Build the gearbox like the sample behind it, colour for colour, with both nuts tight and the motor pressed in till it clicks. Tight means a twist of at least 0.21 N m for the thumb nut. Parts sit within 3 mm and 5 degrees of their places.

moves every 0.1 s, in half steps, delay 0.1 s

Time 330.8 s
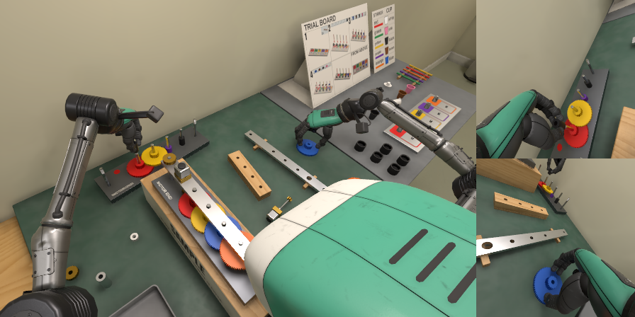C549 R570650401496600501403496525042t515518625i524575626m507575625r490540566l479539559e653616338 L443627368500600500510500401008t514468624i524446625m506443625r490457556l478459551e445609265

hold
hold
Rt500503500i500496500m500497500
Rt500505500i500494500m500495500
Ri500494500
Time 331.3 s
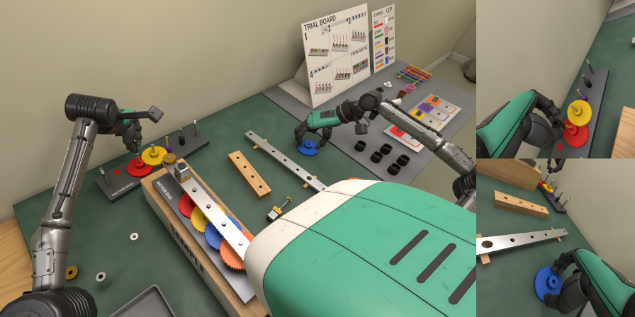C549 R570650401496600501403496525040t515519624i524573626m507574625r490540566l479539559e653616338 L443627368500600500510500401008t514468624i524446625m506443625r490457556l478459551e445609265

Rt500505500i500494500m500495500
Rt500505500i500494500m500495500
Rt500505500i500494500m500495500
Rt500505500i500494500m500495500
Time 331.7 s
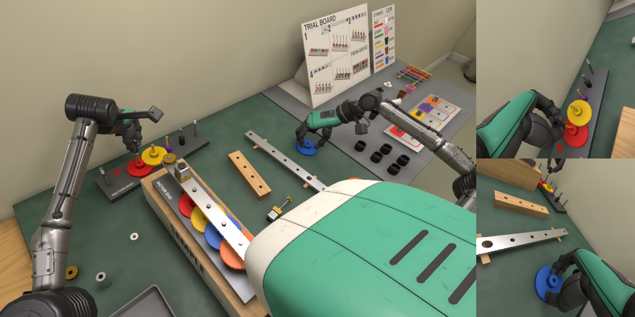C549 R570650401496600501403496525028t515524624i524566626m507567625r490540566l479539559e653616338 L443627368500600500510500401008t514468624i524446625m506443625r490457556l478459551e445609265

Rt500505500i500499500m499500500
Rt500506500
R503506500t500506500m500501500
Rt500507500
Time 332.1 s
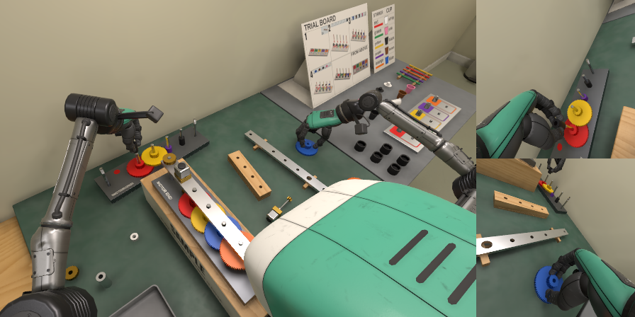C549 R570650401496600501403496525025t515527625i524565626m506567625r490540566l479539559e653616338 L443627368500600500510500401008t514468624i524446625m506443625r490457556l478459551e445609265

Rt500507499
R500506500t500507499
Rt500507499
hold
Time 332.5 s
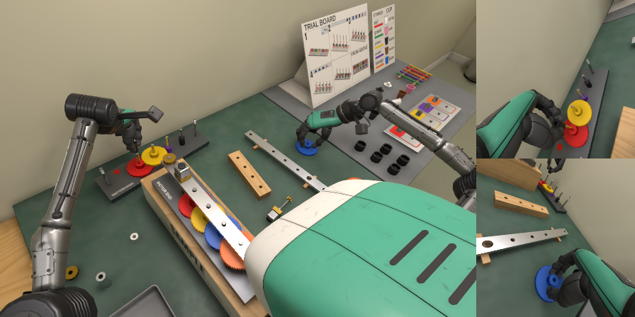C549 R570650401496600501403496525020t515532625i524566626m506567626r490540566l479539559e653616338 L443627368500600500510500401008t514468624i524446625m506443625r490457556l478459551e445609265

Rt501501499i499496499m500498499
Rt501505498i499494498m500496498r500500499l500500499
Rt501508497i499492498m500495498r500500497l500500497
Ri499493498
Rr500500497
Rr500500497l501501497
R502502501
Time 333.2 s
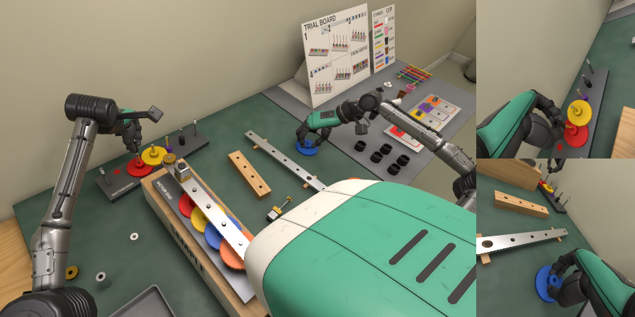C549 R570651401496600501403496525017t515533624i524564626m506566625r490540563l479539556e653616338 L443627368500600500510500401008t514468624i524446625m506443625r490457556l478459551e445609265

R502500501r500500497
R500496500r500500497l500500498
R501494498
R501490498t501505499i499496499m500498500r500501498l500501498
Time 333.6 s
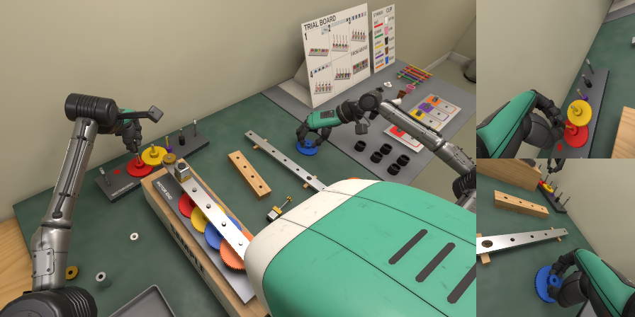C549 R570650401496600501403496525017t515533624i524564626m506566625r490540560l479540554e653616338 L443627368500600500510500401008t514468624i524446625m506443625r490457556l478459551e445609265

R500488500l500501499 Lt502489497i498506498
R500488500r500502499
R500488500l500500501
R500488500
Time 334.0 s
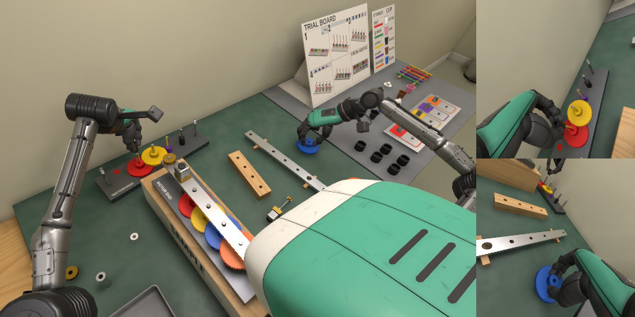C549 R570648401496600501403496525017t514533624i524564626m507566625r490541558l479541552e653616338 L443627368500600500510500401009t514468624i524445625m506443625r490457556l478459551e445609265

R501490498
R501492498
R500492500
hold
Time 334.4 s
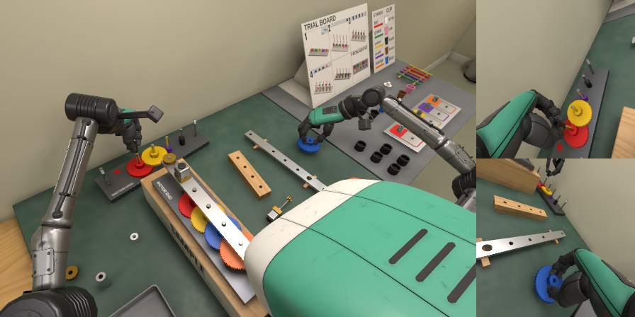C549 R570646401496600501403496525017t514533624i524564626m507566625r490542558l479541553e653616338 L443627368500600500510500401009t514468624i524445625m506443625r490457556l478459551e445609265

R500494500
hold
hold
hold
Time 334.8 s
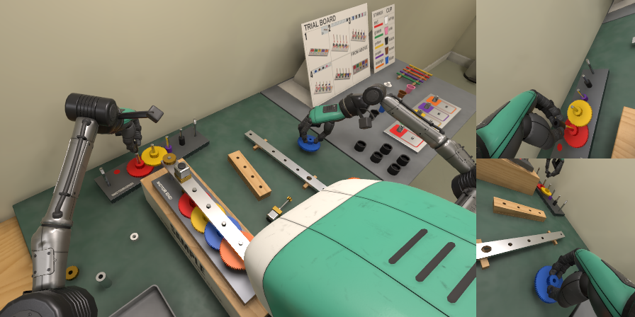C549 R570645401496600501403496525017t514533624i524564626m507566625r490542558l479541553e653616339 L443627368500600500510500401009t514468624i524445625m506443625r490457556l478459551e445609265

R498496499
R497494500
R494488501
R493482499
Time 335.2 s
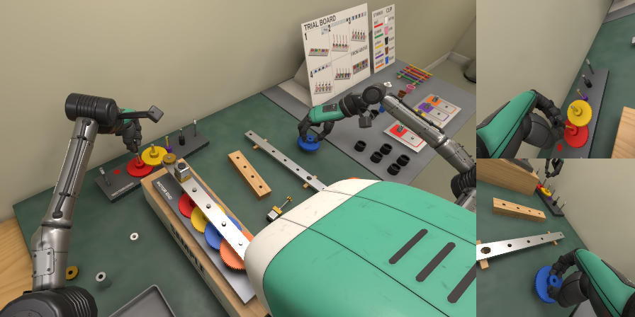C549 R570644401496600501403496525017t514533624i524564626m507566625r490542558l479541553e653616339 L443627368500600500510500401009t514468624i524445625m506443625r490457556l478459551e445609265

R490476499
R486472501502498501500
R479472501500496500500
R470474498500494500500
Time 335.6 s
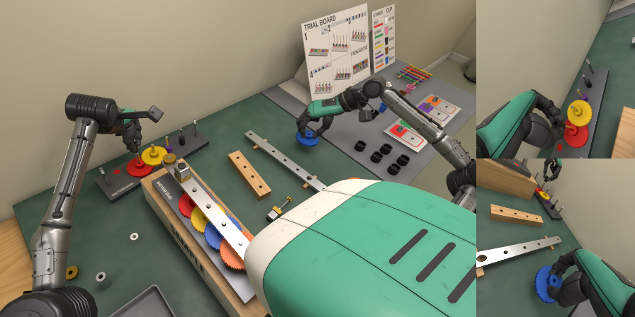C549 R567639401495600501403495524017t514533624i524564626m506566625r490542558l479541553e651616341 L443627368500600500510500401009t514468624i524445625m506443625r490457556l478459551e445609265

R460480501501492498500
R452484502500488500500
R442490501500482500500e461492538
R435496500500480500500
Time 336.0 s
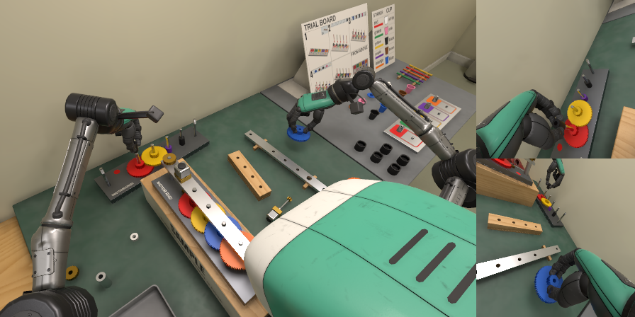C549 R556635401496600500401496514017t514533624i524564626m507566625r490542558l479541553e643615350 L443628368500600500510500401009t514468624i524445625m506443625r490457556l478459551e445608265

R432498498502480501500
R433502496500480500500t501508498i500496499
R435498500500480500500t501507498l500500499e448494535
R435498500502480501500i500497499 Lt500489497m500504499
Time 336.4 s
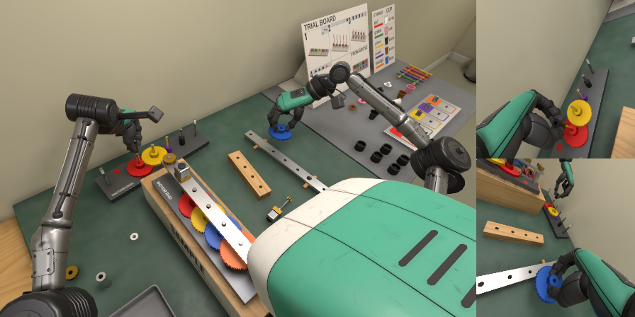C549 R543635401496600499400496500017t514533624i524564626m507566625r490542558l479541553e634615357 L443628368500600500510500401009t514468624i524445625m506443625r490457556l478459551e445608265

R435496500502480501500i499496499
R435498500500480500500t501508498m499497499
R433500499500480500500i499495499m499496499r499500499l500501500
R432502501502480501500r499501499l500501499 Lt502489497m500506497
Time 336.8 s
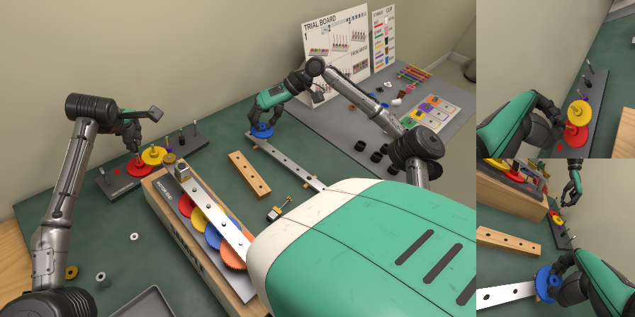C549 R526635401496600499402496483017t514533624i524564626m506566625r490542558l478541552e617614365 L443627368500600500510500401009t513467624i524445625m506442626r490457556l478459551e445608265

R432500501502480501500
R433498499502480501500t501508498r500501499e428490515
R436498499502480501500
R440498497500482500500
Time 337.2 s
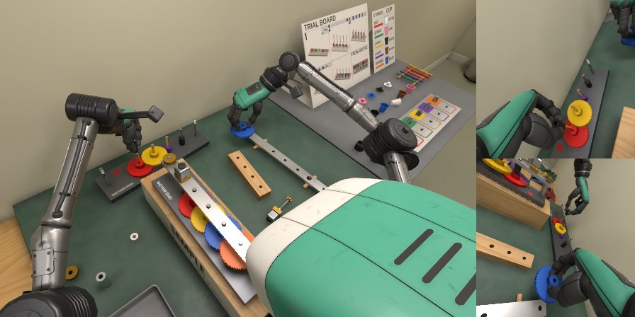C549 R512635402496600499405496468016t514533624i524564626m506565625r490543556l478542551e601612369 L443627368500600500510500401008t514467624i524445626m506443625r490457556l478459551e445608265

R446498499500484500500
R450498500502484501500
R459498499502488501500
R466498497500490500500
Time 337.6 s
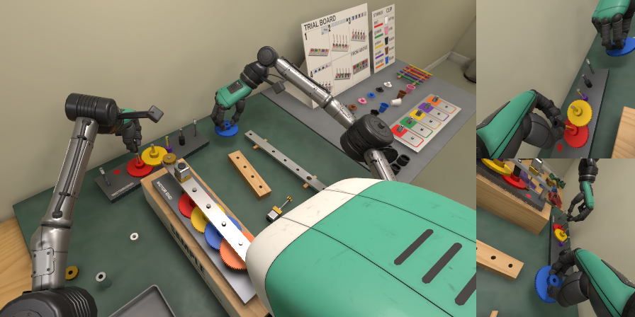C549 R501635402496600498410495458016t514533624i524564626m506565625r490543556l478542551e589612369 L443627368500600500510500401008t514467624i524445626m506443625r490457556l478459551e445608265

R473498498502492501500
R478500498502494501500
R487500500500496500500
R492498501
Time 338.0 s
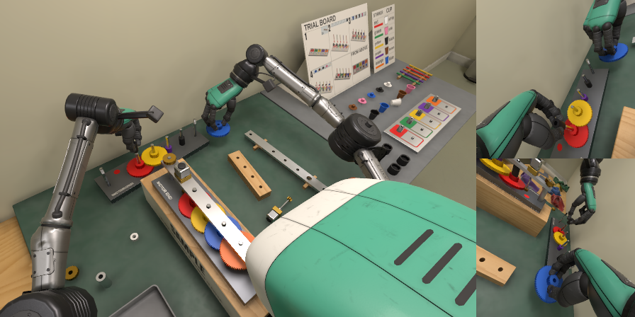C549 R496635401496600498412495453016t514533624i524564626m506565625r490543556l478542551e581611368 L443627368500600500510500401008t514467624i524445626m506443625r490457556l478459551e445608265

hold
hold
hold
L501500498501500498500
R501500498500498500500 L501502498503500497500
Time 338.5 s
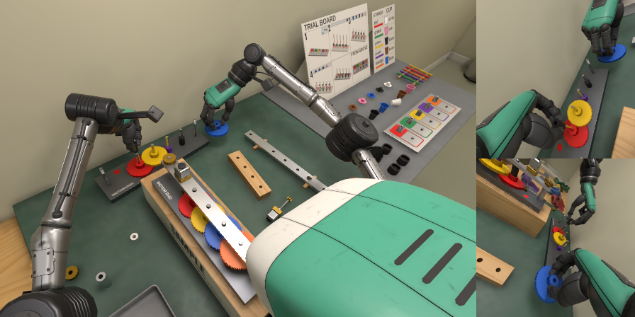C549 R495635402496600498412495452016t514533624i524564626m506565625r490543556l478542551e579610367 L443627368500600500510500401008t514467624i524445626m506443625r490457556l478459551e445608265

L501504498
L501506498
R500498500 L500506500
L500506500
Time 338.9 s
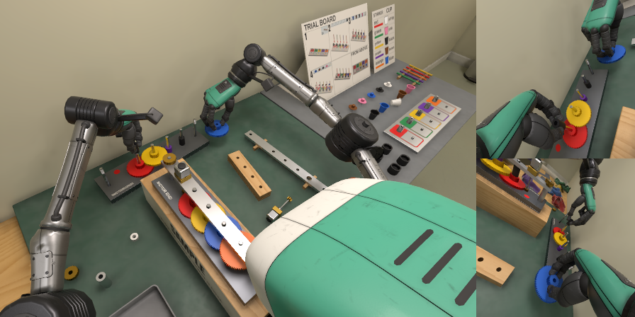C549 R495635402496600498413495452016t514533624i524564626m506565625r490543556l478542551e579610367 L443628368501600501510501401008t514467624i524445626m506443625r490457556l478459551e444609264

hold
L501502498
hold
L500500500
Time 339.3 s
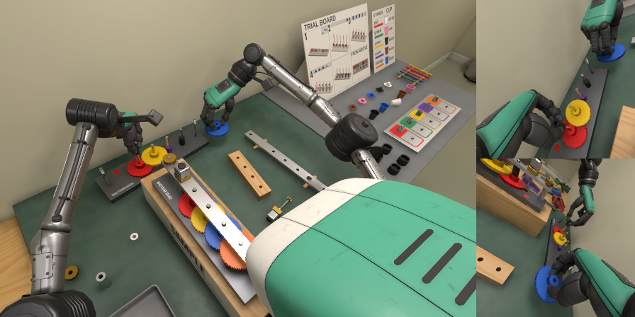C549 R495635402496600498413495452016t514533624i524564626m506565625r490543556l478542551e578610367 L443629368501600501510501401008t514467624i524445626m506443625r490457556l478459551e444610264

L500500500
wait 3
L498500499
L498502499
hold
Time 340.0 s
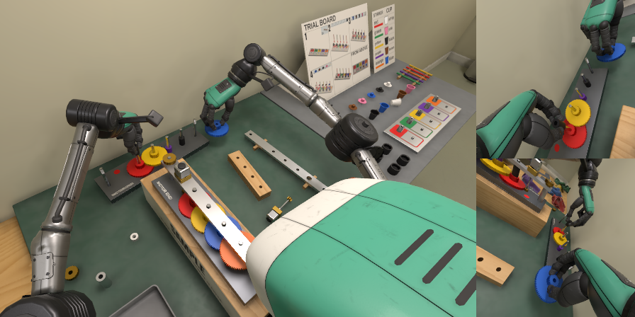C549 R495635402496600498413495452016t514533624i524564626m506565625r490543556l478542551e578610367 L443630368501600501510501401008t514467624i524445626m506443625r490457556l478459551e444610264

L501502498
L500504500
L500504500
L500504500
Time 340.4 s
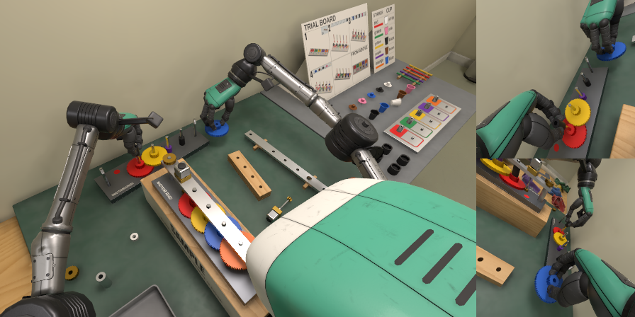C549 R495635402496600498413495452016t514533624i524564626m506565625r490543556l478542551e578610367 L443631368501600501510501401008t514467624i524445626m506443625r490457556l478459551e444611264

L501502498
hold
hold
hold
hold
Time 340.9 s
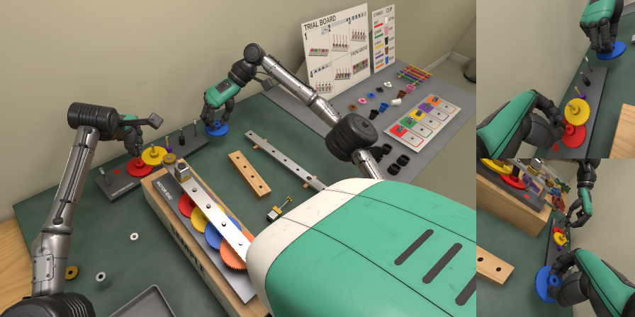C549 R495635402496600498413495452016t514533624i524564626m506565625r490543556l478542551e578610367 L443632368501600501510501401008t514467624i524445626m506443625r490457556l478459551e444611263

L500500500
L500502500
L500506500
L500510500
L500516500
L500518500
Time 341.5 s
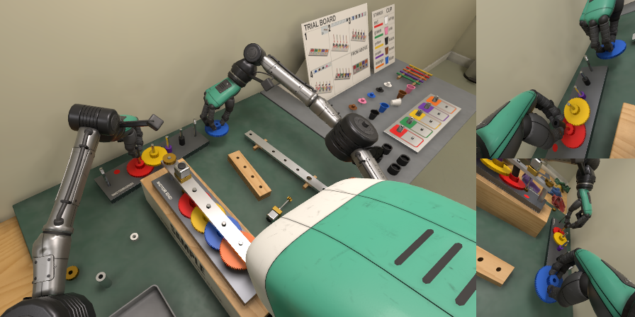C549 R495635402496600498413495452016t514533624i524564626m506565625r490543556l478542551e578610367 L443633368501600501510501401008t514467624i524445626m506443625r490457556l478459551e444612263

L500520500
L500520500
L501518498
L501514498
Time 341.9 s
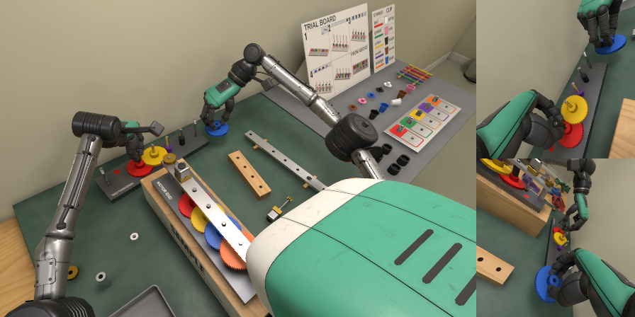C549 R495635402496600498413495452016t514533624i524564626m506565625r490543556l478542551e578610367 L443638368501600501510501401008t514467624i524445626m506443625r490457556l478459551e443614263

L500508500
L500504500
hold
hold
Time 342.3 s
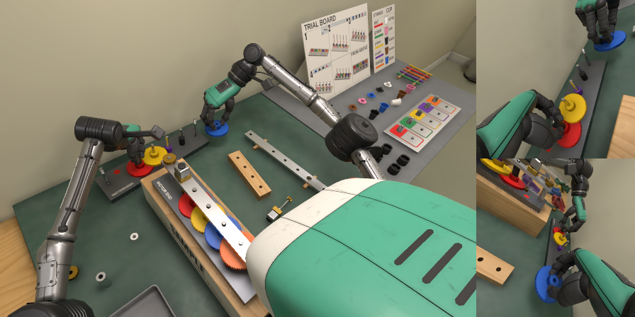C549 R495635402496600498413495452016t514533624i524564626m506565625r490543556l478542551e578610367 L443640368501600501510501401008t514467624i524445626m506443625r490457556l478459551e443615262

hold
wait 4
Lt501494499i499503499m500503499
L501500498t500501500i500501500m500501500
Li500499500m500499500
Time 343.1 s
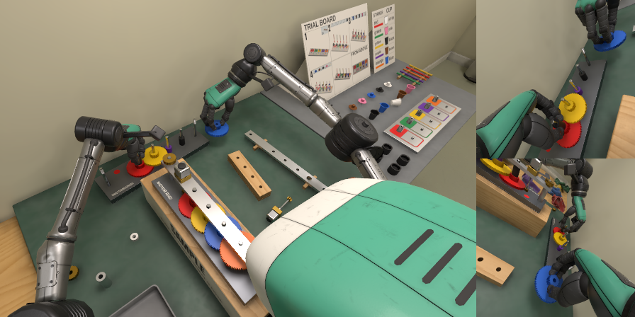C549 R495635402496600498413495452016t514533624i524564626m506565625r490543556l478542551e578610367 L443640368501600501510501401010t514468624i524445626m506443625r490457556l478459551e443615262

Lt500501500i500498500m500498500
Lt500501500i500497500m500497500
Lt500502500i500497500m500497500
Lt501508500i500488500m500490500r500502503l500500502
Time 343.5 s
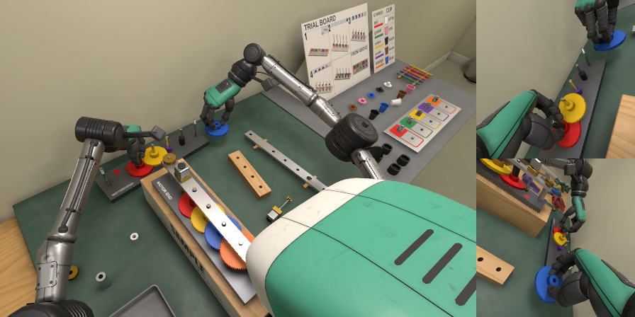C549 R495635402496600498413495452016t514533624i524564626m506565625r490543556l478542551e578610367 L443640368501600501510501401014t514470624i524442626m506440625r490457556l478459551e443615262

Lt501509500i500487500m500490500r500503504l500501503
Lt501505500i500490500r500502507l501502506
Ll501502505
Lr500500504l500500503
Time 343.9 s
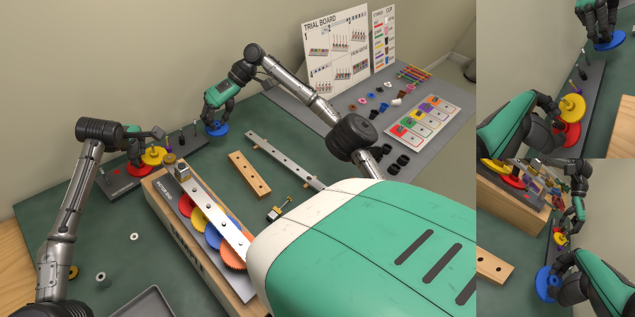C549 R495635402496600498413495452016t514533624i524564626m506565625r490543556l478542551e578610367 L443640368501600501510501401032t515477624i524430626m506430625r490460563l479461556e443615262

Ll500500502
Lr500500502l500500502
Lr500500502
hold
Rt500508497i498494498m501497498 L501494498
L500486497
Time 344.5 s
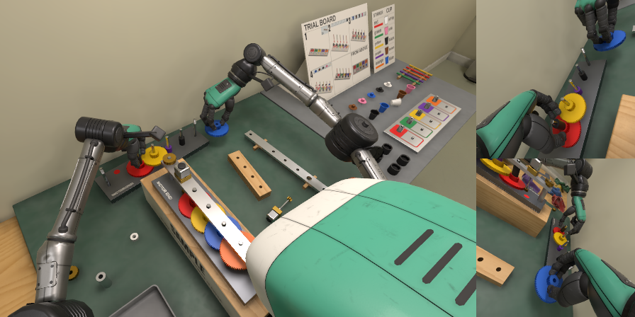C549 R495635402496600498413495452016t514533624i524564626m506565625r490543556l478542551e578610367 L443640368501600501510501401032t515477624i524430626m506430625r490460566l479461559e443615262

L500476500
L500468500
R501494498500502500500 L501462498
R500490497500504500500 L499456494
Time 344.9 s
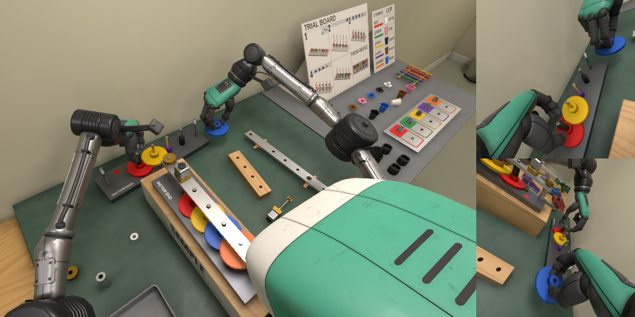C549 R495635402496600498412495452016t513533624i523563625m506565625r490543556l478542551e578610367 L443635368501600501510501401032t515477624i524430626m506430625r490460566l479461559e443613263

R498484499500504500500 L497454485
R498480499500506500500 L494460469500502500500
R495476496500510500500t503508498i500496499 L491470451
R495470496500512500500 L487482434499504502500
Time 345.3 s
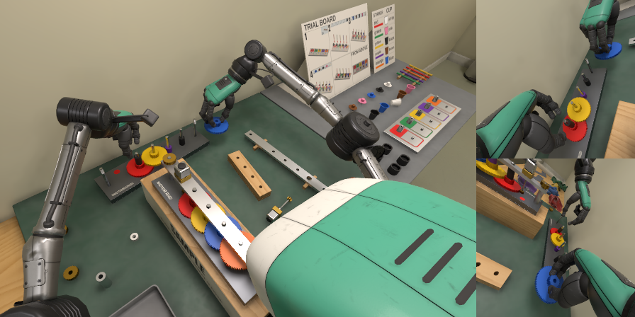C549 R495631401496600497410495457016t513533624i523563625m506565625r490543556l478542551e579609367 L441625362501600502510502400032t515477624i524430626m506430625r490460566l479461559e442610259

R494464495502514501500e508478499 L485490425
R491462495502516501500 L483492423498504499500
R489464491500518500500 L484494422498504499500
R482476487500518500500 L489498423497504500500
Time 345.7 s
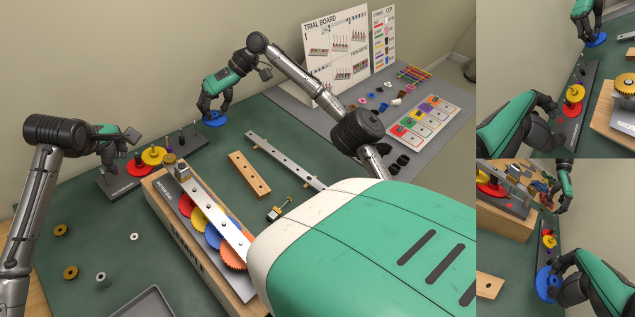C549 R493624400495600498406495466016t514533624i524563625m507565625r490543556l478542551e580605367 L438623347500600501507501400032t515477624i524430626m506430625r490460566l479461559e437611249

R475486487500520500500 L495500425e487502432
R469494484500524500500 L508506428498504499500
R467498483500524500500 L522516433500504500500
R467498483502524501500 L536526441500504500500
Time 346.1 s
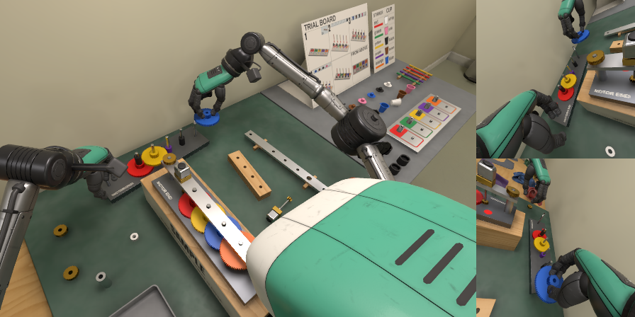C549 R486622397496600499401496484016t514533624i524563625m507565625r490543556l478542551e580604367 L439625330499600501504501400032t515477624i524430626m506430625r490460566l479461559e434614230

R466496482502524501500 L545534449
R466496482500522500500 L547538456500504497500
R469500482500522500500e493486496 L539544462501504498500
R469500482500524500500 L526552472e505510457
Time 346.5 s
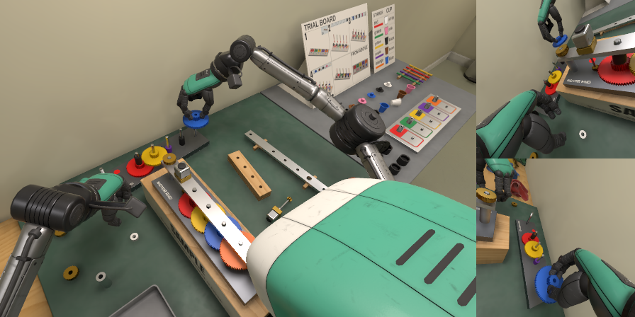C549 R479622393496600500400496502016t514533624i524563625m507565625r490543556l478542551e578601366 L448633320500600502502502400032t515477624i524430626m506430625r490460566l479461559e434618218

R469498484500524500500 L513560485
R467496483502524501500 L505556494
R467500483502522501500 L503554497
R467498483502522501500 L500546500
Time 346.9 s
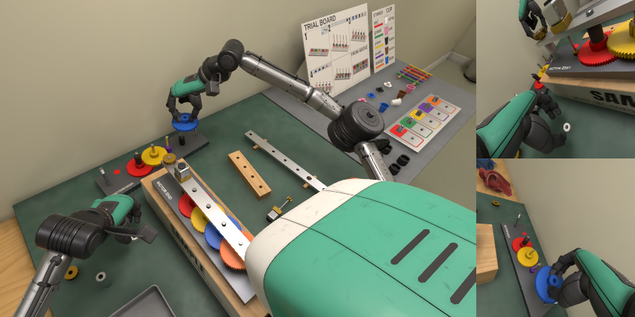C549 R472622390496600501402496518016t514533624i524563625m507565625r490543556l478542551e576599365 L450645318500600502501502400032t515477624i524430626m506430625r490460566l479461559e435619213

R467500483500524500500 L500536500
R469500484500522500500 L500526500
R470498486500520500500 L500516500
R475500487500518500500 L500508500
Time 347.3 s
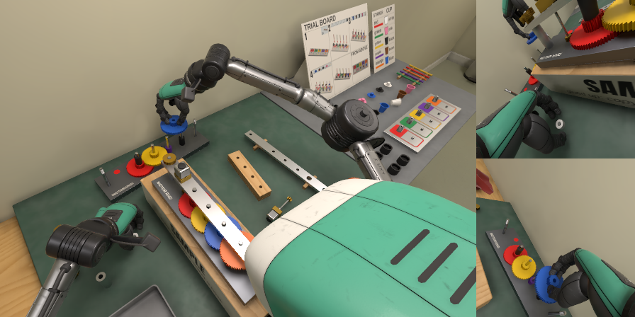C549 R465622387496600501406496534016t514533624i524563625m507565625r490543556l478542551e571597363 L450652318500600502501502400032t515477624i524430626m506430625r490460566l479461559e435622211

R479504488502516501500 L501504498
R484510492502510501500
R491516495500506500500e495494496
R497520497 L500504500
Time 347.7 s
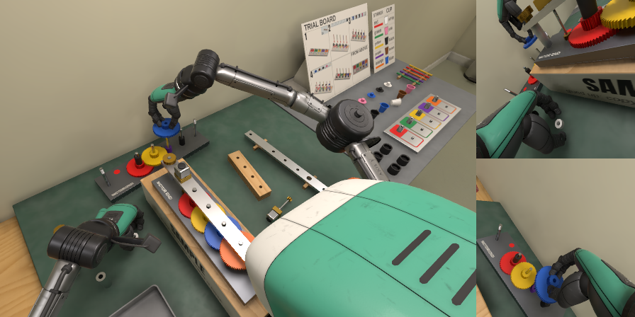C549 R461624385496600502410496544016t514533624i524563625m507565625r490543556l478542551e566596361 L450652318500600502501502400032t515477624i524430626m506430625r490460566l479461559e435621211

R500518497
R501518498
R500510500
Lt501501501
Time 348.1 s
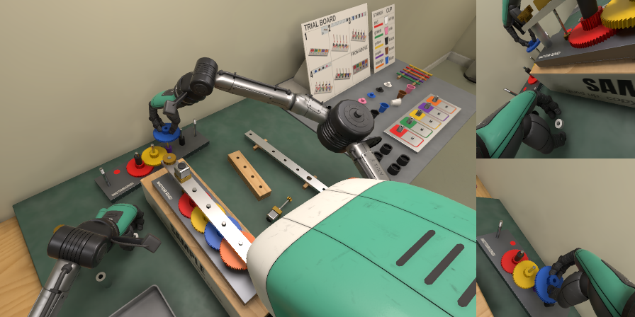C549 R461628384496600502410495544016t514533624i524563625m507565625r490543556l478542551e567596361 L450652318500600502502502400032t515477624i524430626m506430625r490460566l479461559e436621211

hold
R499500502
Lt501501500
R498500499
hold
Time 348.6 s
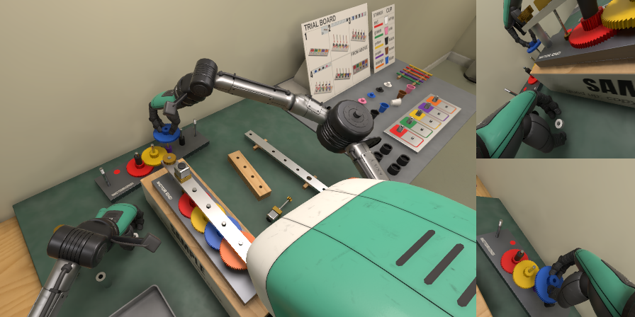C549 R461628385496600502410495544016t514533624i524563625m507565625r490543556l478542551e567597361 L450652318500600502502502400032t515477625i524430626m506430625r490460566l479461559e436621211

Lt501498500i500504500m500503500
Lt500495500i500506500m500505500
Li500507500m500505500
Lt500495500i500507500m500505500
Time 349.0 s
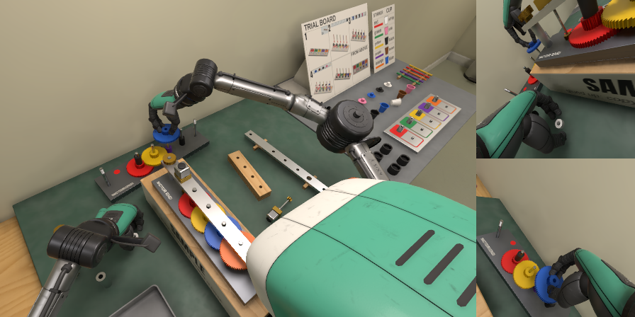C549 R460628384496600502410495544016t514533624i524563625m507565625r490543556l478542551e567597361 L450652318500600502502502400027t515476625i524434626m506433625r490460566l479461559e436621211

Lt500494500i500507500m500505500
Lt500493500i500507500m500505500
Rt502509498i499495499m500498500 Lt501492500i500507500m500505500
Lt501491499i500507499m500505500
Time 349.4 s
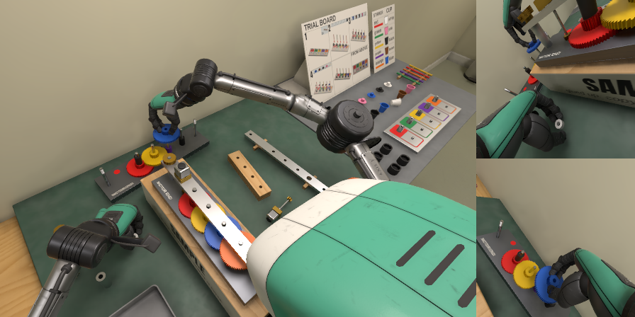C549 R461628384496600502410495544016t514533624i524563625m507565625r490543556l478542551e567597361 L450652317500600502502502400018t514474625i524442626m506439626r490460566l479461559e436621211

Lt501490499i500507499m500505500
Lt500490499m500506500
Lt500494499i499501500m500501499
Lt501490497i499501499m500503498r500500498l500500499
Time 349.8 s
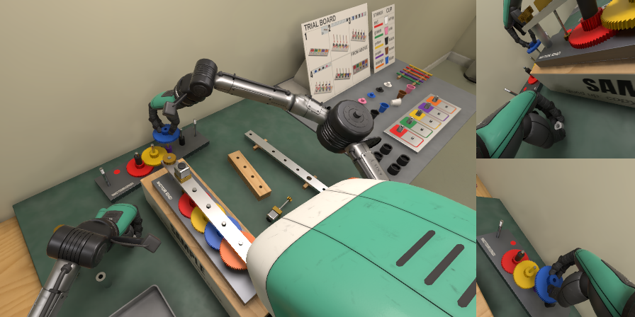C549 R461628384496600502410495544016t514534624i524564626m507566625r490543556l478542551e567597361 L450652317500600502502502400009t515470626i525449626m506443627r490460566l479461559e436621211

Lt501487496i498502499m500504497r500500497l501500497
Lt501488496
Lt501488497i499505499m500507498r500500497
Lm500507497r500500497l500500498
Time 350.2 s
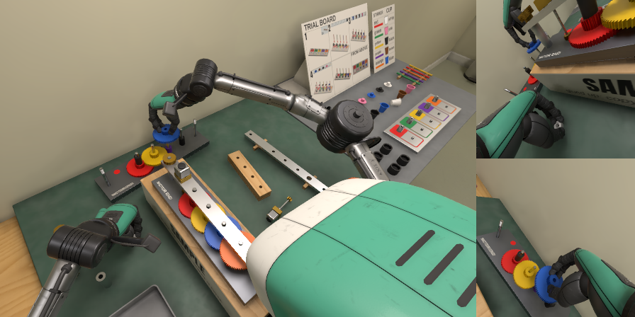C549 R460628384496600502410495544016t514534624i524564626m507566625r490543556l478542551e567597361 L450652318500600502501502400008t515468625i523448625m506442626r490460563l479461557e436621211

Ll500500498
Lr500500497l500499498
hold
Li499503499r500499497l500499498
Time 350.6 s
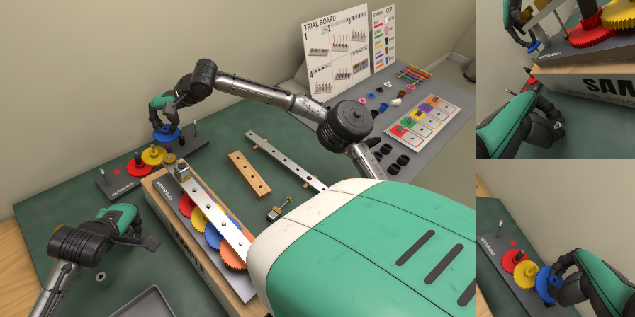C549 R461628384496600502410495544016t514534624i524564626m507566625r490543556l478542551e567597361 L450652318500600502502502400008t515469625i524449626m507443626r490460559l479460554e436621211

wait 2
L500504500r500499498l500499498
L500502500
L500500500
L502496501
L502494501t500488497r500498499
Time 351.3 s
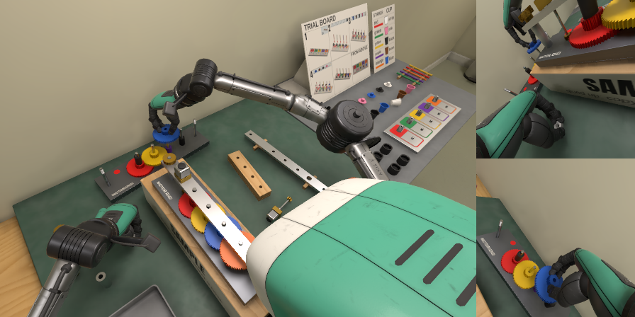C549 R460628384496600502410496544016t514534624i524564626m507566625r490543556l478542551e567597361 L450652318500600502501502400007t515468625i524449626m507443626r490458556l478458551e436621211

L500490500t500491498i499502499m499505498r500499500
L501488498r500499501l500500501
L501486498m499506497r500501502
L500486500l500501502
